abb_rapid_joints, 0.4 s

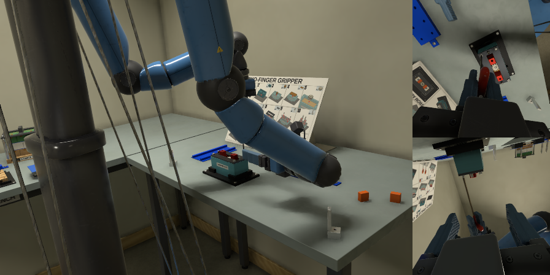R joints 31 0 53 79 -105 51, 355 -135 921, 22 98 0, -98 22 0, 80. L joints -37 10 97 0 -107 -99, 412 -35 990, 0 0 -100, -69 72 0, 16. Torso joints 843. Base. Camera -410 -699 1238, 68 68 -27, 68 -72 -10
T_ROB_R: MoveAbsJ [31.2,-0.3,52.6,78.6,-104.5,51.0], vmax, fine, tool0;
T_ROB_R: g_MoveTo 80.3;
T_ROB_L: MoveAbsJ [-37.1,10.2,96.6,0.1,-106.7,-99.2], vmax, fine, tool0;
T_ROB_L: g_MoveTo 15.7;
Set_torso [843.1];
Set_base [0.0,0.0,0.0];

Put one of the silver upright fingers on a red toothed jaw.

T_ROB_L: MoveAbsJ [-37.1,10.3,96.9,0.1,-107.2,-94.8], vmax, fine, tool0;
T_ROB_L: g_MoveTo 8.7;
